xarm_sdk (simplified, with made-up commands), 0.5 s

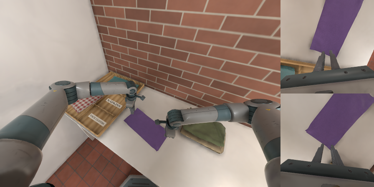R 453 -172 880, 14 -2 -99, 98 -15 14, 30. L 612 78 900, 0 0 -100, -98 18 0, 20. Base. Head 2 45. Camera 138 1 1587, 70 2 -71, 3 -100 0
right.set_servo_cartesian([452.9, -171.8, 880.2, 172.0, -0.1, 81.6])
right.set_gripper_position(199)
left.set_servo_cartesian([612.0, 78.5, 900.3, -180.0, 0.2, -100.3])
left.set_gripper_position(131)
base.move(0.0, 0.0, 0.0)
head.move(1.9, 45.0)

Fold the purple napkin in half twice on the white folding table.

right.set_servo_cartesian([458.4, -176.4, 879.2, 173.4, 0.3, 91.2])
right.set_gripper_position(233)
left.set_servo_cartesian([580.0, 64.9, 900.5, -179.6, 0.3, -91.5])
left.set_gripper_position(165)
base.move(0.0, 0.1, 0.0)
